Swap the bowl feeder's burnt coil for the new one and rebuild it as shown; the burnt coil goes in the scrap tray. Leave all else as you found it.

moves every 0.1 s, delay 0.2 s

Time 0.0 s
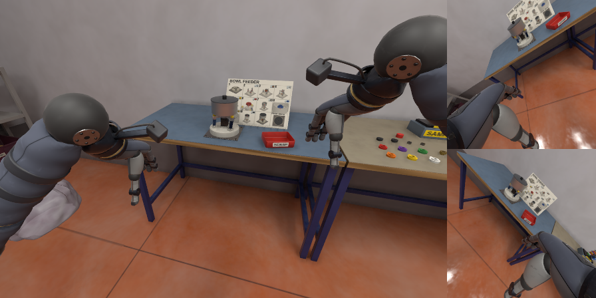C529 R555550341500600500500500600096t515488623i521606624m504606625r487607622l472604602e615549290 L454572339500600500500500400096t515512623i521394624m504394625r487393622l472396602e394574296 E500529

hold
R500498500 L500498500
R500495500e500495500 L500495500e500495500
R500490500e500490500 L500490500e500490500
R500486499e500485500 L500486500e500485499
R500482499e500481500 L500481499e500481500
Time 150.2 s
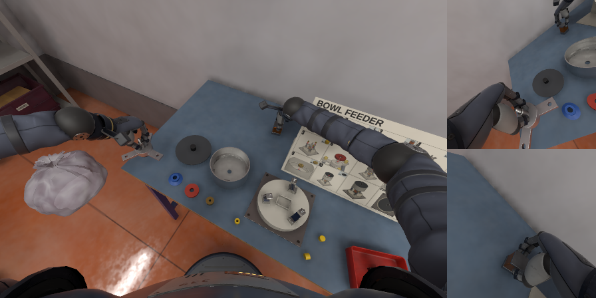C555 R562655392500600500526500596026t515526624i524567625m506567625r490541557l479541552e596586300 L433625343500600500461500408006t515466624i523445625m507444625r490457556l478458551e368550268 E500555

R467474473500496500500e509494498
R463478470500495500500r500501499l500500499e505497498
R462481470500495500500e501498500
R461482470500495500500e498499502
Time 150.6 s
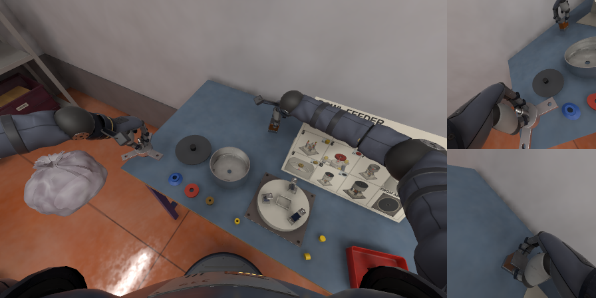C555 R551643383500600500522500598026t515526624i524567625m506567625r490542557l478542552e600582299 L433625343500600500461499408006t515466624i523445625m507444625r490457556l478458551e368550268 E500555

R461482470499495500500e495499504
R462481470499495500500e492500505
R462481470500495500500e490500506
R461481469500495500500e487500508
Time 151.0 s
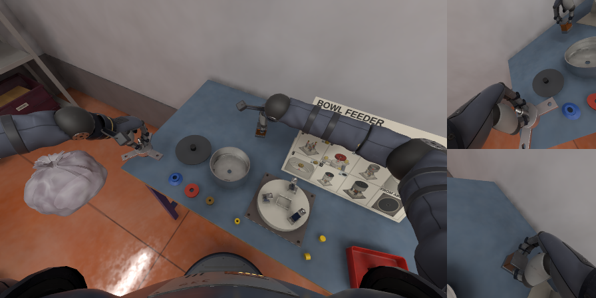C555 R535636370501600500515500599026t515526624i524567625m506567625r490542556l478542551e598582300 L433625343500600500461499408006t515466624i523445625m507444625r490457556l478458551e368550268 E500555

R461482469499495500500e484500509
R462481470499495500500e482500510
R462482470500495501500e479499511
R463482470500496500500
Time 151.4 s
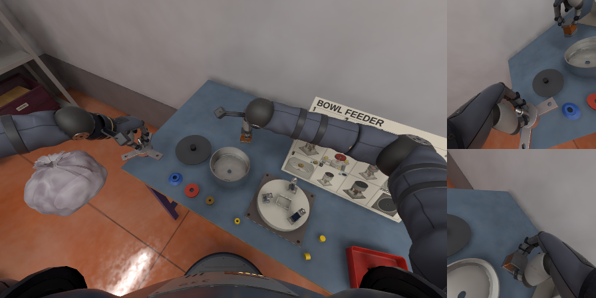C555 R516627356501600500506500600026t515526624i524567625m506567625r490542556l478542551e591583304 L433625343500600500461500408006t515466624i523445625m507444625r490457556l478458551e368550268 E500555

R469484474499496500500 Lt503480493
R477488481499497500500
R487493489500498500500
R495496495
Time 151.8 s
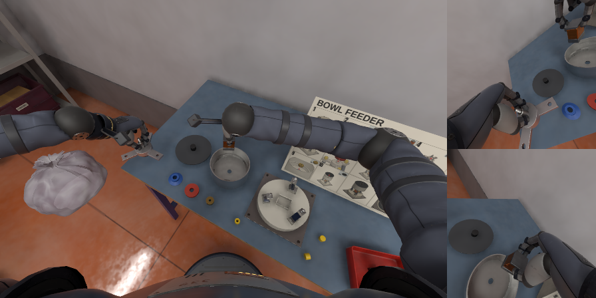C555 R503621345501600500501500600026t515526624i524567625m506567625r490542556l478542551e582582308 L433625343500600500461500408006t515466624i523445625m507444625r490457556l478458551e368550268 E500555

R500498499
hold
hold
B500500495
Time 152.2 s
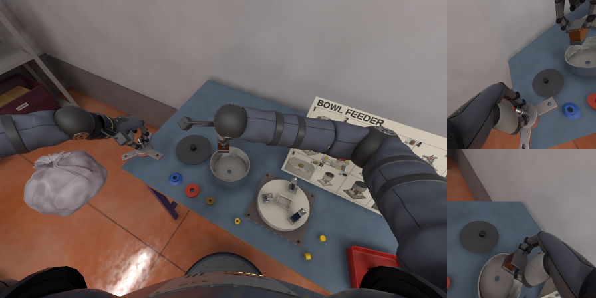C555 R501621344500600500500500600026t516526624i524567625m506567625r490542556l478542551e581583308 L433625343500600500461500408006t515466624i523445625m507444625r490457556l478458551e368550268 E500555

B500500483
B500500465
L503498500 B500500449
R504499500 B500500440
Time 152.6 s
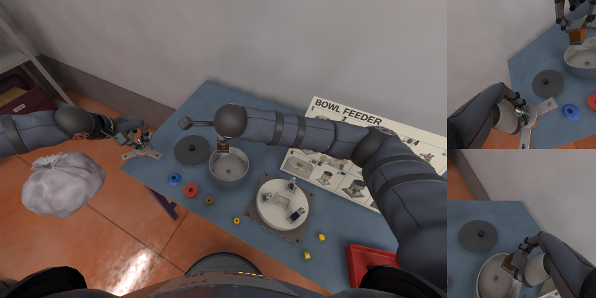C555 R501621344501600500500500600026t516526624i524567625m506567625r490542556l478542551e582583308 L433625343500600500461500408006t515466624i523445625m507444625r490457556l478458551e369550268 E500555

L503498500 B500500437
B500500442
Rm500489495r500501500 B500500452
B500500468
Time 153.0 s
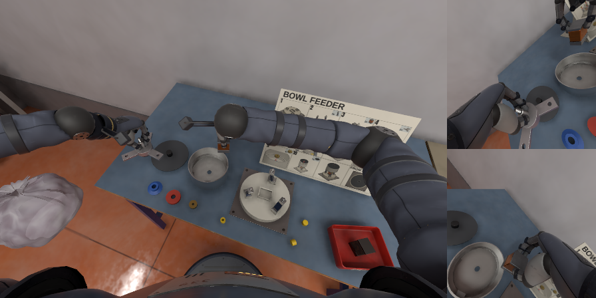C555 R501621344500600500500500600026t516526624i524567625m506567625r490542556l478542551e581583308 L433625343500600500461499408006t515466624i523445625m507444625r490457556l478458551e368550268 E500555

B499500484
R498498499 L498499499 B492500488
B480500475
L500497496 B467501456
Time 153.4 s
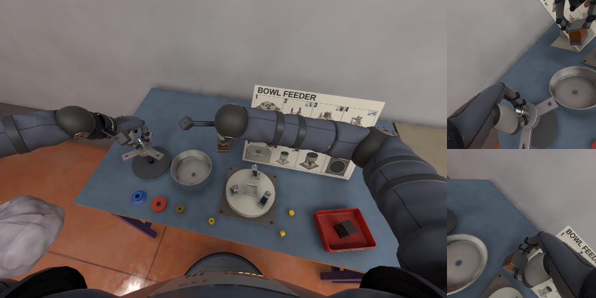C555 R501621344500600500500500600026t516526624i524567625m507567625r490543556l478541551e581583307 L433625343500600499461499408006t515466624i523445625m507444625r490457556l478458551e368550267 E500555

R503495494 L504495494 B459502442
B457502441
R503497498 B463502449
B474501464
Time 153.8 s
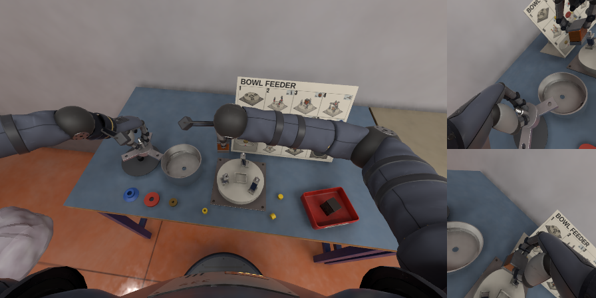C555 R501621344501600500500500600026t516526624i524567625m507566625r490543556l478541551e583583304 L434625343500600500461500408006t515466624i523445625m507444625r490457556l478458551e369550269 E500555

R496501503 B488501484
R496501504 L495502503
R498500503
hold
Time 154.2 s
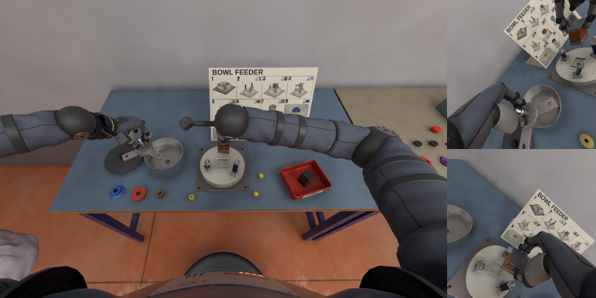C555 R501621344500600500500500600026t516526624i524567625m507566625r490543556l478541551e581583308 L433625343500600500461500408006t515466624i523445625m507444625r490457556l478458551e368550269 E500555

L502497498
hold
hold
hold
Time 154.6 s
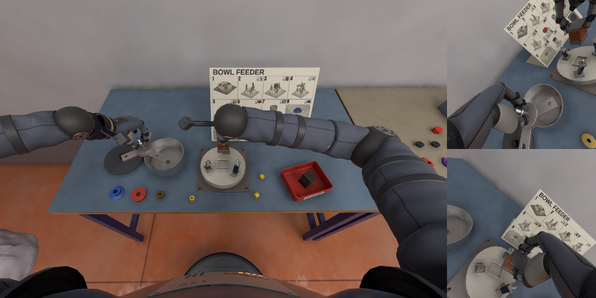C555 R501621344500600500500500600026t516526624i524567625m507566625r490543556l478541551e581583308 L433625343500600500461500408006t515466624i523445625m507444625r490457556l478458551e368550268 E500555

hold
hold
R500510498 B500500500
R499524498
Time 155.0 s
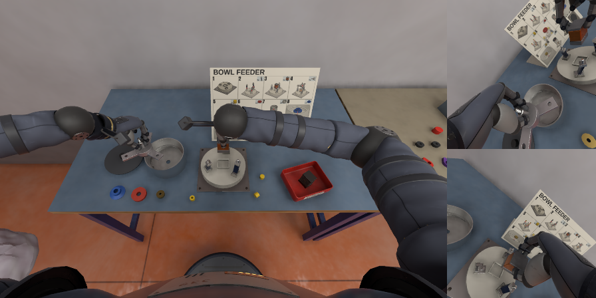C555 R501621344500600500500500600026t516526624i524567625m507566625r490543556l478541551e581583308 L433625343500600500461500408006t515466624i523445625m507444625r490457556l478458551e368550268 E500555

R499537499
R499541500
R500535499e500513492
R501523499e501507495
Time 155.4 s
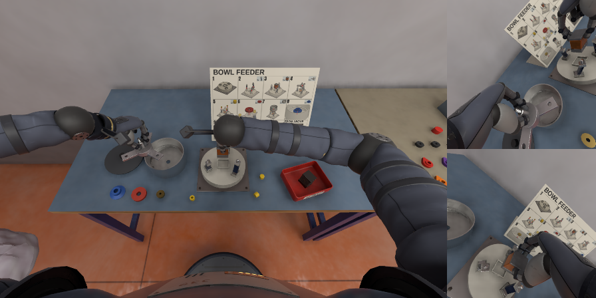C555 R500636344501600500500500600026t516526624i524567625m507566625r490543556l478541551e581590304 L433625343500600500461500408006t515466624i523445625m507444625r490457556l478458551e368550268 E500555

R501510499e501503498 Lt504480492
hold
hold
hold
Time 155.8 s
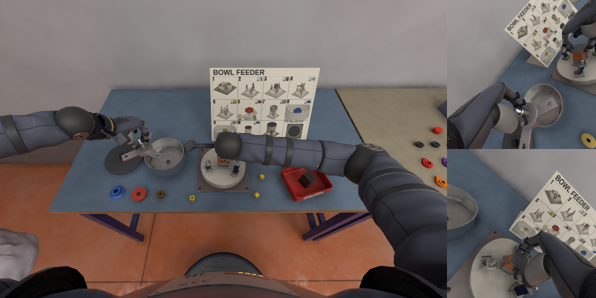C555 R500643344500600500500500600026t516526624i524567625m507566625r490543556l478541551e580592303 L433625343500600500461500408006t516466624i523445625m507444625r490457556l478458551e368550268 E500555

R501502500501499501500
R502506501
R502507500
R501505500
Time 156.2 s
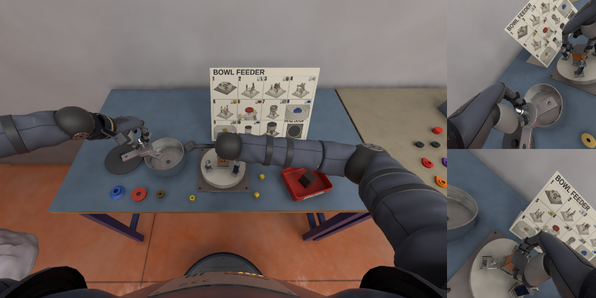C555 R501644344500600501499499600026t516526624i524567625m507566625r490543556l478541551e581592303 L433625343500600500461500408006t516466624i523445626m507444625r490457556l478458551e368550268 E500555

R501505499
R500505499
R500503499
hold
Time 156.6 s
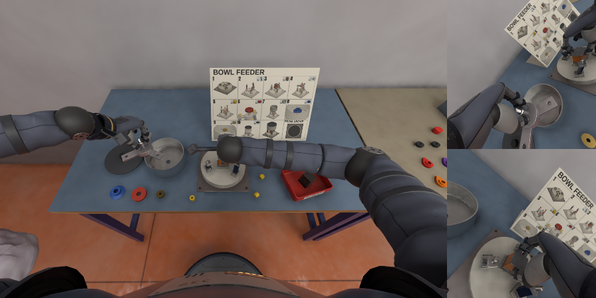C555 R501647344500600501499499600026t516526624i524567625m507566625r490543556l478541551e581594302 L433625343500600500461500408006t516466624i523445626m507444625r490457556l478458551e368550268 E500555

hold
R501500500t501511497i499495499m499495498
Rt500499500i500499500m500499500
Rt500499500i500502500m500502500
R501497499t500498500i500503500m500503500 Lt503481493
R500486499t500497500i500504500m500504500
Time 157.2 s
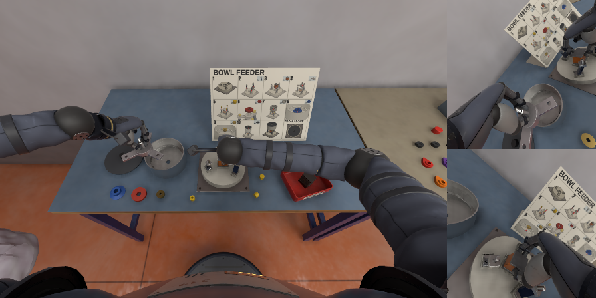C555 R501647344499600501499499600029t516524624i524568625m507568625r490543556l478541551e581594302 L433625343500600500461500408006t516466624i523445626m507444625r490457556l478458551e368550268 E500555

R501474499t500494500i500506500m500507500r500499502l500499501
R506466498500497500500i500505500r500500504l501497503e510484506
R512466496500494500500t499497500r500499505l501498505e519480504
R522478493500489500500r500497505e532484495
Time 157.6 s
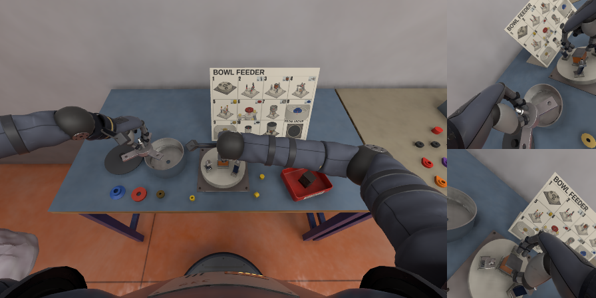C555 R503636344499600501496499600041t516518624i524574625m507575625r490543559l478539553e584590303 L433625343500600500461500408006t516466624i523445626m507444625r490457556l478458551e368550268 E500555

R532493491500484500500m499500500r500497504e544486485
R537500490500481500500r500498503l500501503
R537501489500481500500r500500502
R534503490499481500500r500500502l500500503
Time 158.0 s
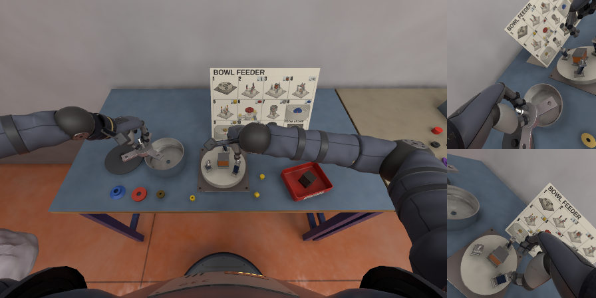C555 R514632341500600501475499597042t515518624i524575625m506575625r490540563l479539556e600583298 L433625343500600500461500408006t516466624i523445626m507444625r490457556l478458551e368550268 E500555

R531507491499481500500 L502499500
R528512492500482500500r500500502 L512499500
R525519493500482500500 L526499500501501500500
R522526495499482500500 L540499500
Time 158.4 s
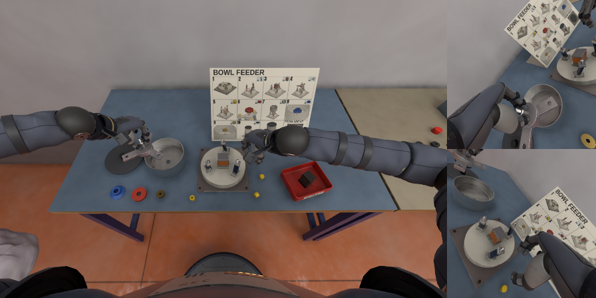C555 R528635337500600501449499586042t515518624i524575625m506575625r490540565l478539559e616577287 L435625343500600500461500408006t516466624i523445626m507444625r490457556l478458551e369550270 E500555

R518531496499481500500 L549498501502501501500
R514532496500481500500e505494497 L553499501e525505539
R511529497500483500500 L553499501502501500500e530506540
R508525498500487500500 L552499500502501500500e532506538
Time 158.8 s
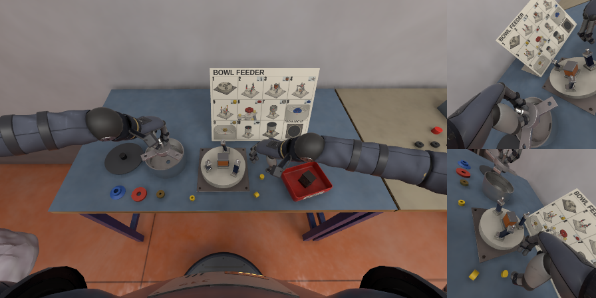C555 R536650334500600500425500566042t515518624i524575625m506575625r490540566l478539559e621574282 L458625343499600502459501409006t516466624i523445626m507444625r490457556l478458551e377552284 E500555

R506520498500491500500 L552498500502501500500e534506536
R504511498500495500500 L552498500502501500500e538509534
L552499500e541508532
L551504500502500500500e542509529
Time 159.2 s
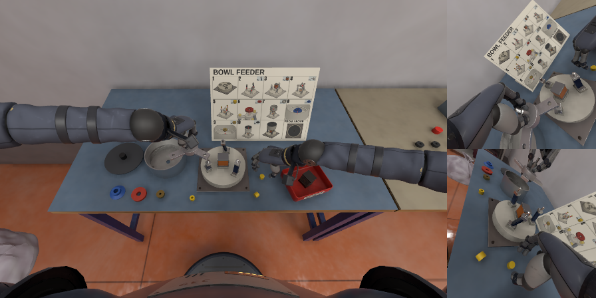C555 R539657334500600500418500557042t515518624i524575625m506575625r490540566l478539559e620574283 L478625344499600504458504409006t516466624i523445626m507444625r490457556l478458551e392556300 E500555

L547508500e542512524
L536509500e533512516
L524507500e523508510
R499500499 L511504499500501500500t502481493
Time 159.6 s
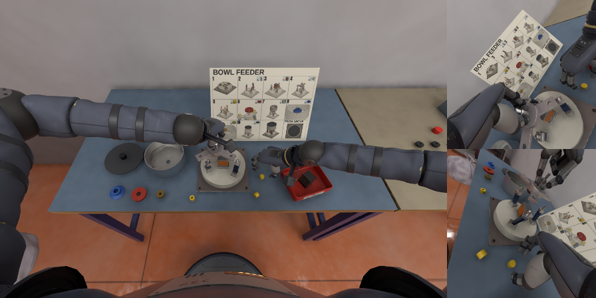C555 R538657334500600500418500557042t515518624i524575625m506575625r490540566l478539559e620574283 L499629344499600506458505409006t516466624i523445626m507444625r490457556l478458551e409561310 E500555

hold
hold
hold
hold
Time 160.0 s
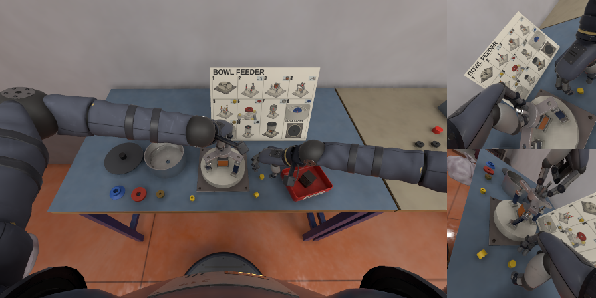C555 R539656334500600500418500557042t515518624i524575625m506575625r490540566l478539559e620574283 L501629344499600506457505410006t516466624i523445625m507444625r490457556l478458551e412561312 E500555

hold
hold
L499499500
hold
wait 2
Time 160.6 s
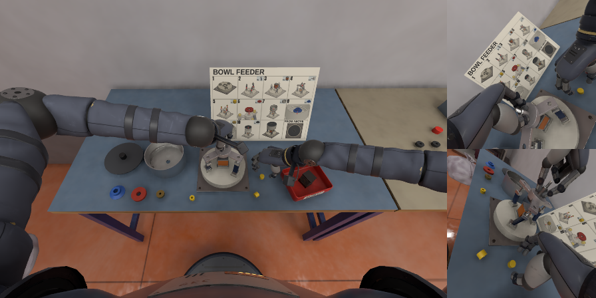C555 R539656334500600500418500557042t515518624i524575625m506575625r490540566l478539559e620574283 L500629344499600506457505410006t516466624i523445625m507444625r490457556l478458551e412561312 E500555

R500510499t500505500i500495500m500495500 L500503500500500499500
R500519499 L500507500
R501519499 L499509499499499499500
R501514500t500503500r500500499 L500508499
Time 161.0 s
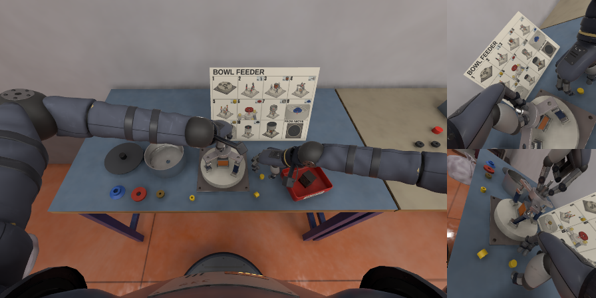C555 R538661334500600500418500557035t515521624i524571625m506572625r490540566l478539559e619576284 L500631344499600506457505410006t516466624i523445625m507444625r490457556l478458551e412562311 E500555

R500508499t501510498i499496499m500496499r500501498l501500499 L500507500500500500500
Rt500502500i500498500m500499500r500501500l501500500 L500506500
Rt500499500i500501500r500500501 L500504499
hold
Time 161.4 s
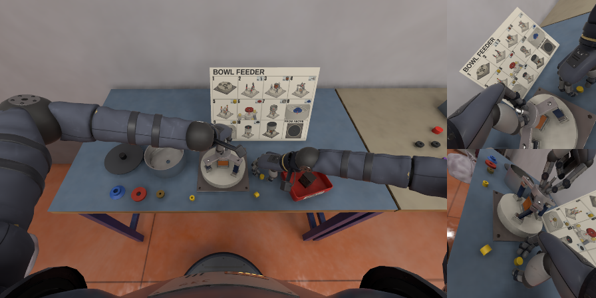C555 R538664333500600500418500557026t515528624i524568625m506569625r490540565l479539559e618578284 L500635344500600505458505410006t516466624i523445625m507444625r490457556l478458551e412565311 E500555

hold
Lt501481493
Rt500503500i500496500m500496500
hold
R500500500t500504500i500496500m500495500
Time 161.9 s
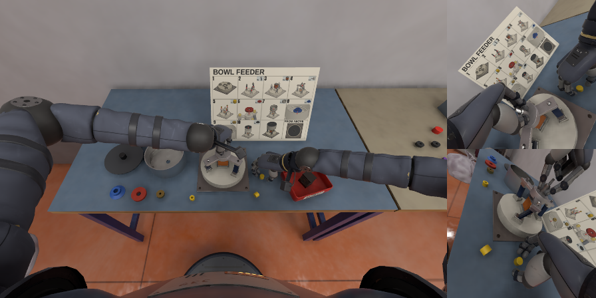C555 R539664333500600500418500557030t515525624i524570625m506569625r490540566l479539559e618578284 L500635344500600505458505410006t516466624i523445625m507443625r490457556l478458551e412565311 E500555

Rt500503500i500496500m500495500
Rt500503500i500496500m500495500
Rt500503500i500496500m500495500
Rt500503500i500495500m500495500
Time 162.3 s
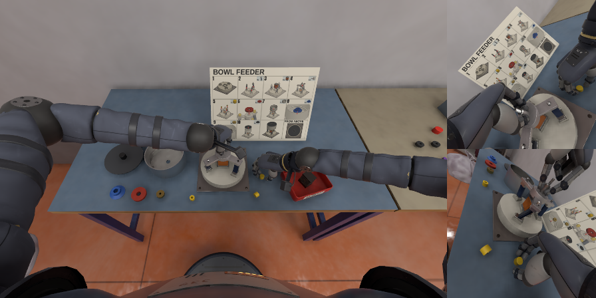C555 R539664333500600500418500557018t515529624i524563625m506561625r490540566l479539559e618578284 L500635344500600505458505409006t516466624i523445625m507443625r490457556l478458551e412565311 E500555

Rt500503500i500495500m500495500
Rt500503500i500495500m500495500
Rt500499500i500495500m501500500
Rt500503499i499499499m500499499
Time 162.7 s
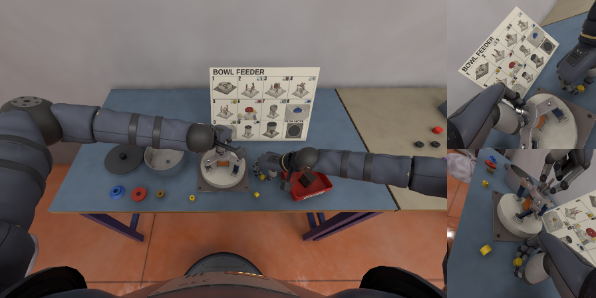C555 R539664334500600500418500557012t515531624i524559626m506557626r490540566l479539559e618578284 L500635344500600505458505409006t516466624i523445625m507443625r490457556l478458551e412565311 E500555

Rt501510497i499497498m500496497r500501498l500500499
Rt501516496i498495498m499493497r500500497l500500497
Rt501512497i499495499m500495498
Ri499494498r500500497
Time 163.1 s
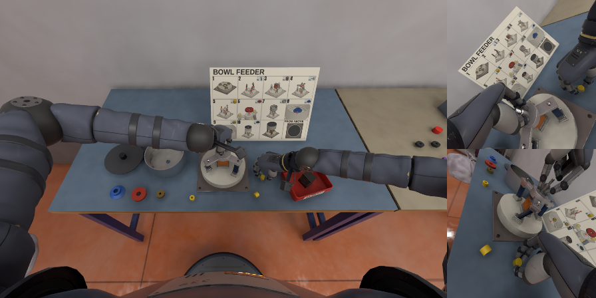C555 R539664334500600500418500557010t516532624i524559625m506556625r490540565l479539558e618578284 L500635344500600505458505409006t516466624i523445625m507443625r490457556l478458551e412565311 E500555

Rm500495498r500500497l501501498
Rl501501498
Rr500500497l500501498
hold
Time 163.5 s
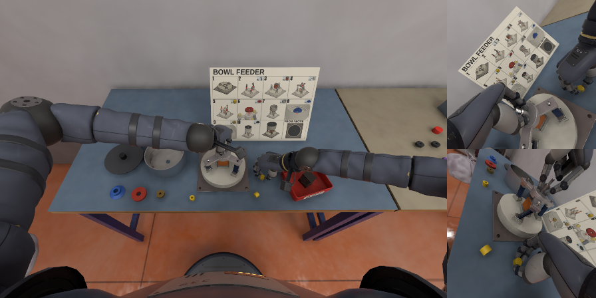C555 R539664334500600500418500557010t516533624i524558625m506556625r491540561l479540555e618578284 L500635344500600505458505409006t516466624i523445625m507443625r490457556l478458551e412565311 E500555

Rr500500497l500500498
hold
Rr499501498l500501498 L500500500t501486495i498510496m499507497
Lt500495499i499503499m500502499
L500499500t500501500i500499500m500499500
Rr500501499l500501499 Lt500502500i500498500m500498500
R500498500 L500497500t500503500i500497500m500497500
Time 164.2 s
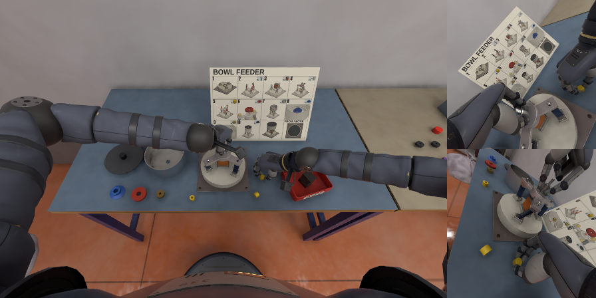C555 R539664334500600500418500557010t516533624i524558625m506556625r490541557l478541552e618578284 L500635344500600505458505410008t515467624i523445626m507443626r490457556l478458551e412565311 E500555

R499486500 L500487500t500503500i500496500m500496500
R498473500500501500500r500501499 L499476499t500510500i500486500m500488500r500502503l501502502e496485501
R493465500500507500500 L495469495499500498500t500508500i500488500m500490500r500501503l500501503e489481498
R488463500500513500500 L490469489498499495500t500504500i500492500r500502506l501502506e480482493
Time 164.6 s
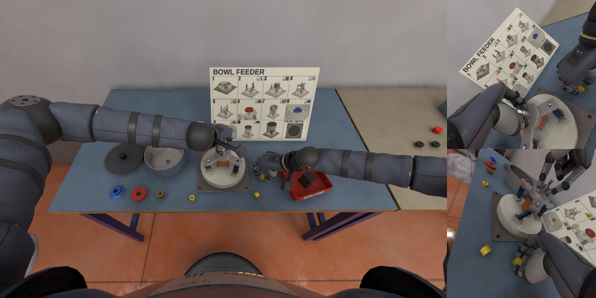C555 R538660333500600500418500557010t516533624i524558625m506556625r490542557l478542551e620575283 L500631344500600505458505410015t515470624i524441626m507439626r490457556l478458551e411562311 E500555

R485461502500517500500 L481481481496498490500r500501504l500501504
R482462502500518500500t501512496i499494498r500501500 L474497476494497485500
R478467502500519500500t501513496i499493498m499494497 L471508474493497484500r500500502l500500502
R475473503500519499500t501515495i498492497m499493497 L472513474492498484500r500500502
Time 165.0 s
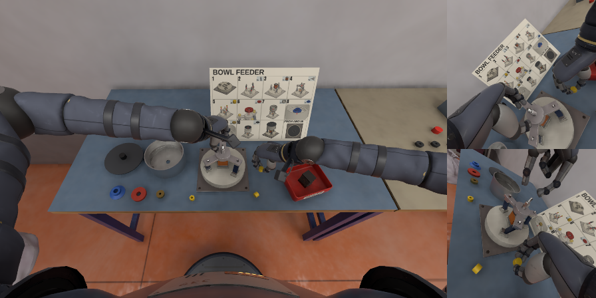C555 R533644334500600500431500572010t516533624i524558625m506556625r490542556l478542551e619575283 L495621338511599501460505408031t515476624i524430626m507430626r490459562l478461557e397560304 E500555

R469481504500519499500e473510526 L475517475493498483500r500500502
R465487504500518500500t501515495i498491497m500492497 L476520477493497483500r500500502l501500502
R469493503500514500500 L477524478493497484500r500500502
R477498502500509500500t501513496i499492497m500494497 L478527480493497484500
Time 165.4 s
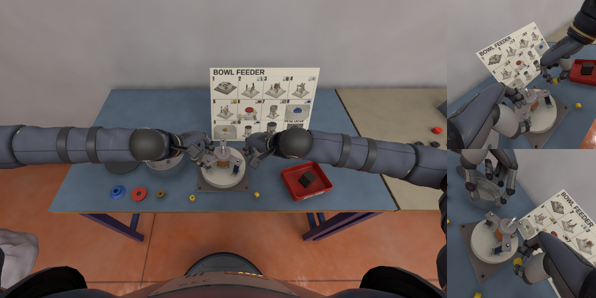C555 R521634336500600500454500589009t515533624i524558625m505556625r490543556l478542551e609580293 L484627327535593492465505406031t515476624i524430626m507430626r490459564l478461558e380567286 E500555

R488500501500505500500t501511497i499494498m500495498 L481530483493497484500r500501501
L484532485493497484500
L486533486493497484500
L486532486494498485500
